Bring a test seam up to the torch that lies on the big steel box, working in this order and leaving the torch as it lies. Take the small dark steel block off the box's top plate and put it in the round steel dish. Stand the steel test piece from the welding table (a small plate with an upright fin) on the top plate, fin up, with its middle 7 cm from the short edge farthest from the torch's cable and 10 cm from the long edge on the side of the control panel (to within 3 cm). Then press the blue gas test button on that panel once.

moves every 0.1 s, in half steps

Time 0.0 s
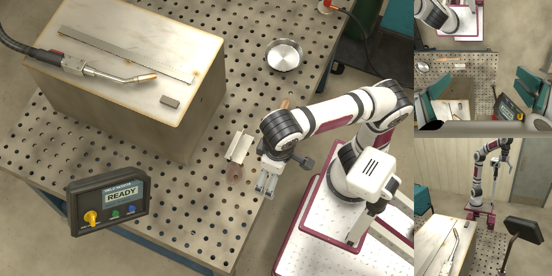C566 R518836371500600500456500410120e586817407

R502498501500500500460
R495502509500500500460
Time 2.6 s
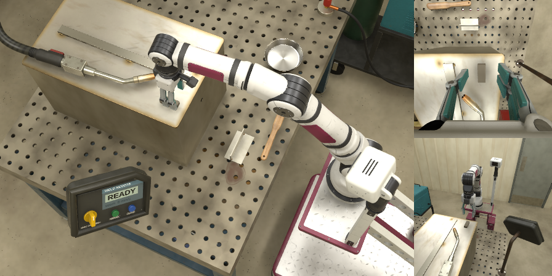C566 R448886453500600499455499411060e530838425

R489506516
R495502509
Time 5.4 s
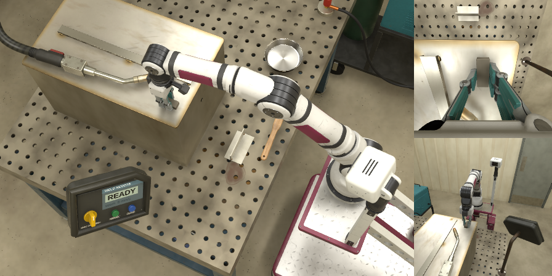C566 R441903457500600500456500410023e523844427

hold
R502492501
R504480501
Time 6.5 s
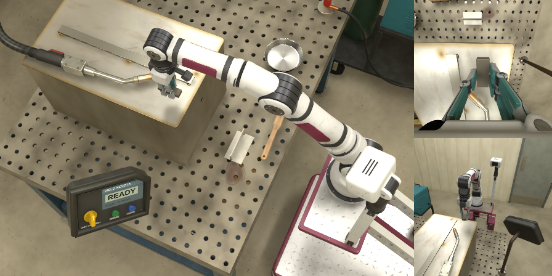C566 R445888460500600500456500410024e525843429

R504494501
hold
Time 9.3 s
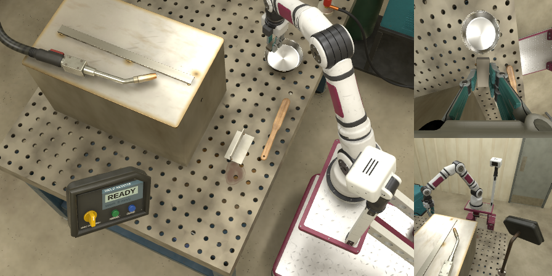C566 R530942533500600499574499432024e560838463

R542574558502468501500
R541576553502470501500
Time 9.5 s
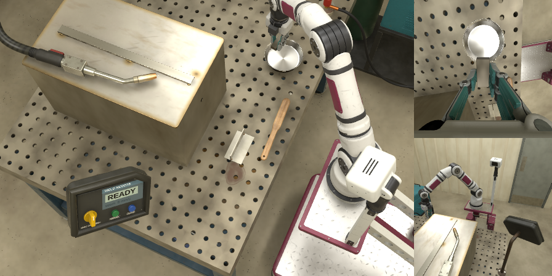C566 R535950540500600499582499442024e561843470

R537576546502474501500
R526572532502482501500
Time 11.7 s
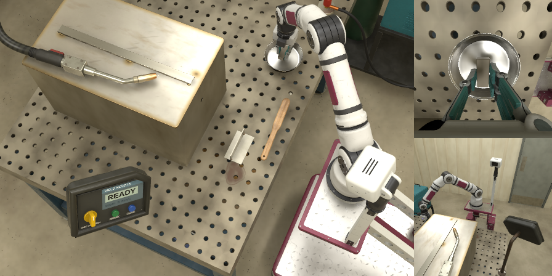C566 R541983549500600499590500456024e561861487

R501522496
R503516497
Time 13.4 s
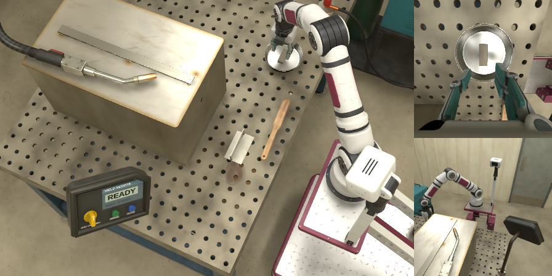C566 R538970542500600500590500456050e561851479

R451490405
R446500397
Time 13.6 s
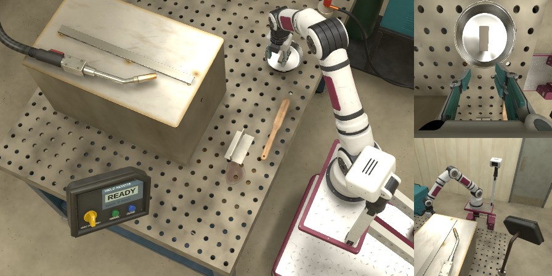C566 R532969532500600500590500456050e559847473

R450502398
R450502398e465474448
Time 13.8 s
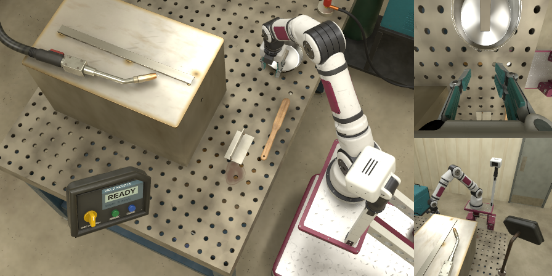C566 R527970521500600500590500456050e556844468

R448500398
R448498400
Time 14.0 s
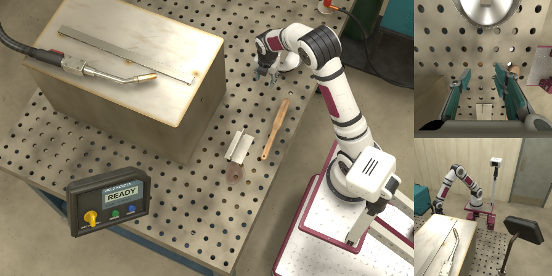C566 R521970510500600500590500456050e552841462

R448498398
R450498398
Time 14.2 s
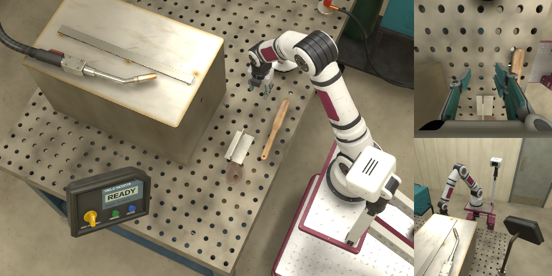C566 R516970502500600500590500456050e548839456

R454500401
R454500408
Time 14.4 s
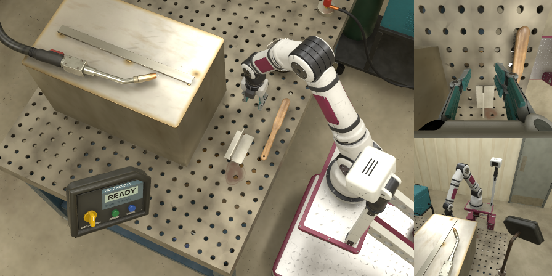C566 R510971488500600500590500456050e545837451

R455498410
R463500420
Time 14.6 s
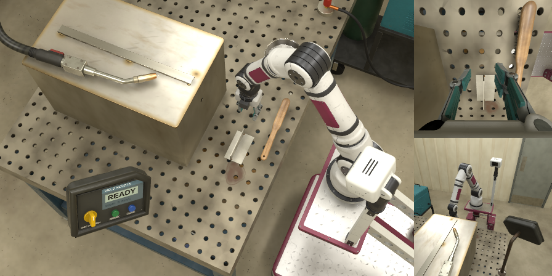C566 R505971478500600500590500456050e543837446

R469502428
R476502445e480500469
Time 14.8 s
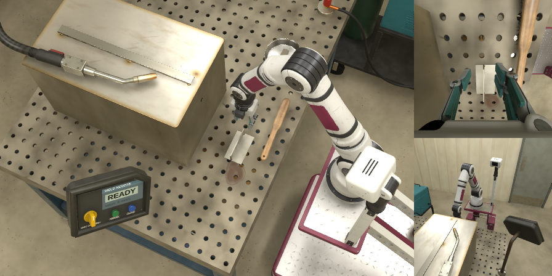C566 R502971472500600500590500456050e540836442

R481500459
R487500471
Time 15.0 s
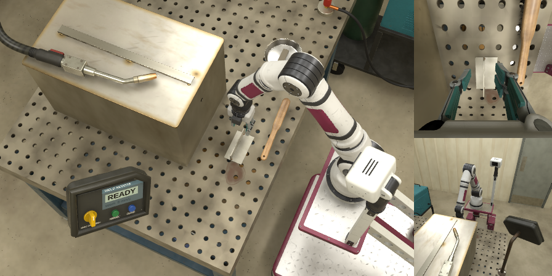C566 R499972466500600500590500456050e538836439

R493500481
R497498489
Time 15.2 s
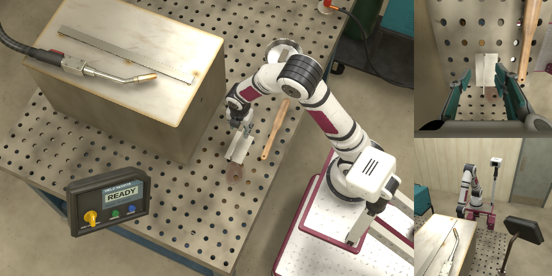C566 R498972464500600500590500456050e537836438

hold
hold
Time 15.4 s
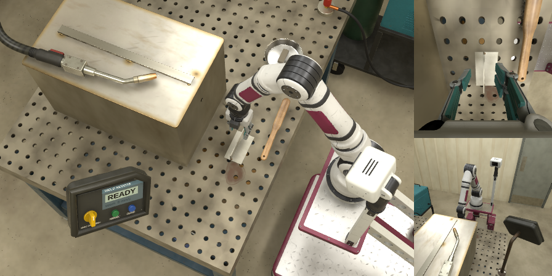C566 R497972463500600500590500456050e537836438

hold
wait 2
R503496503
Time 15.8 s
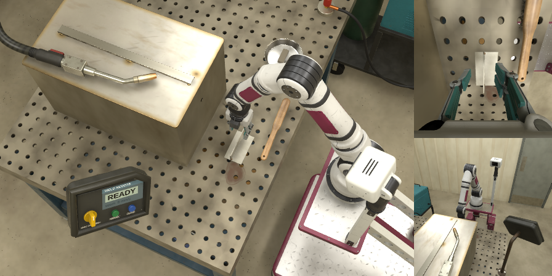C566 R497972463500600499590500456050e537836438

hold
hold
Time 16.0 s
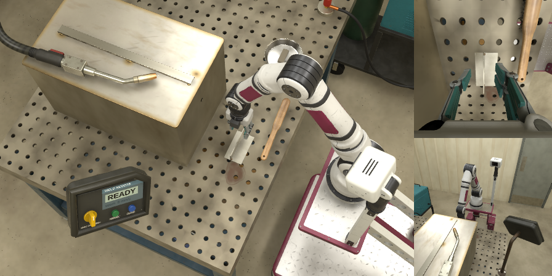C566 R497972463500600499590500456050e538836438

hold
R496504484500500500490
R491514473
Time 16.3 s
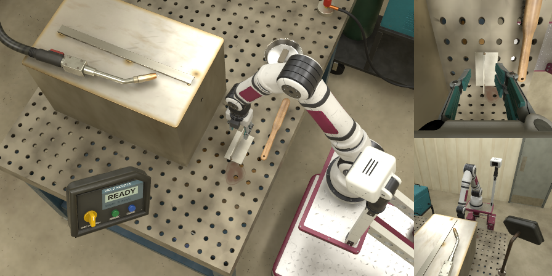C566 R497973462500600499590500456050e537837438

R488532469
R486544475
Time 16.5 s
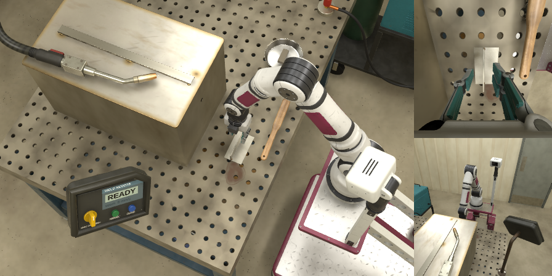C566 R496976459500600499590500456040e534838437

R490542485
R496534493
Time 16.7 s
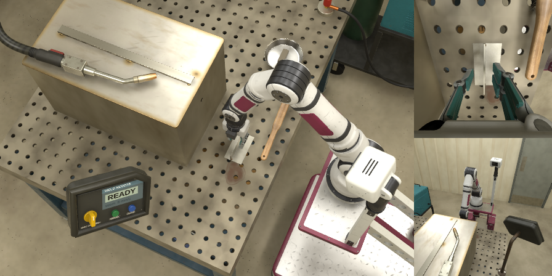C566 R494982457500600499590499456040e530842438

R502522499
R504516499
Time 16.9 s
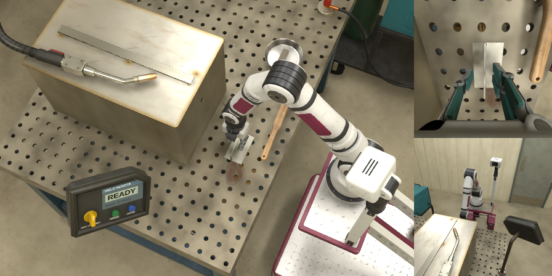C566 R494985457500600499590499456040e528844439

R504514501
R504512501
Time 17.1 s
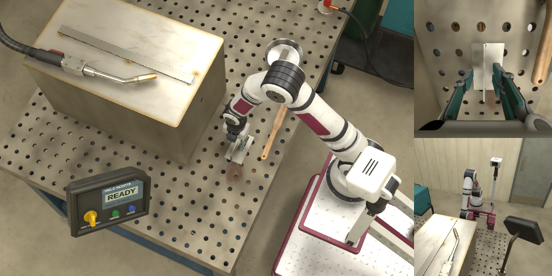C566 R495987457500600499590500456040e527845439

hold
hold
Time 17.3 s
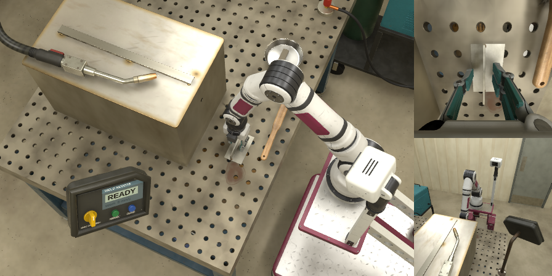C566 R495988457500600499590500456040e526846440

hold
R500496500500500500460
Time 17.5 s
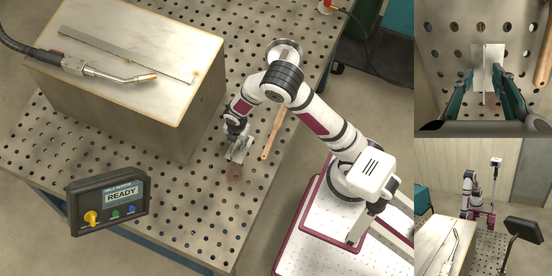C566 R495988457500600499590500456040e526846440

hold
hold
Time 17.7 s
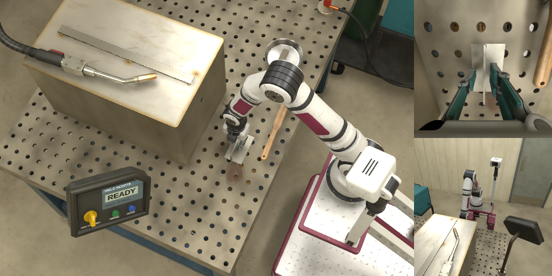C566 R495988457500600499590499456018e526846440

hold
hold
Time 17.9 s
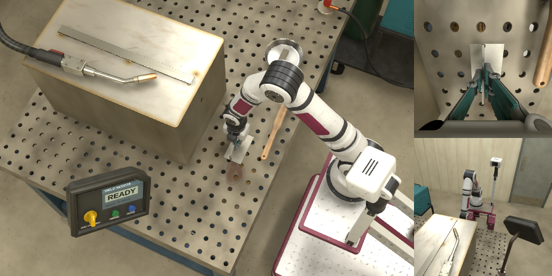C566 R495988457500600499590499456004e526846440

hold
R502488499
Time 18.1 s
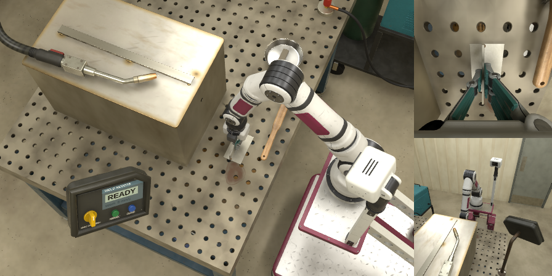C566 R495988457500600499590499456004e526846440

R501474498
R500458500
